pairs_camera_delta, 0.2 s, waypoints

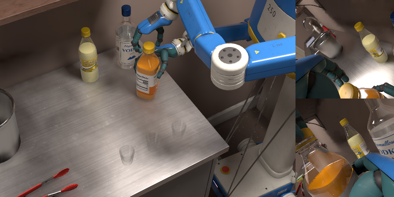R 3 -95 1661, -36 84 -40, -93 -29 23, 67, tips 15 7 125, 21 88 125, 4 89 125. L 2 -178 1567, -2 65 76, 94 -24 24, 50, tips 15 -14 124, 21 -79 125, 4 -80 125. Base. Camera 1303, 2 -65 -76

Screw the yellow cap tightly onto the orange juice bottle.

R: position x=+0 y=+1 z=+0 rotation rx=+0.3 ry=+0.1 rz=+0.1 grip=-15 thumb thumb_x=+2 thumb_y=+40 thumb_z=-8 index index_x=-1 index_y=-27 index_z=-3 middle middle_x=+0 middle_y=-16 middle_z=-2 | L: position x=+0 y=+1 z=-1 rotation rx=-0.3 ry=+0.0 rz=-0.3 grip=-3 thumb thumb_x=+0 thumb_y=-3 thumb_z=+0 index index_x=+0 index_y=+3 index_z=+0 middle middle_x=+0 middle_y=+3 middle_z=+0 | base forward=+0 left=+0 turn_left=+0.0
